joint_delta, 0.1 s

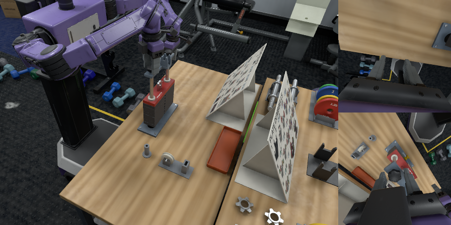R joints 106 26 98 82 -26 -136 -132, 520 -87 1082, 0 0 -100, -88 47 0, 46. L joints 93 70 85 119 -56 -107 -98, 439 278 891, 0 0 -100, 0 -100 0, 47. Torso joints 691. Base. Camera 923 -804 1631, -29 66 -69, 90 44 5

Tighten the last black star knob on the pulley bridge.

R500499500499500499497500 B500500500
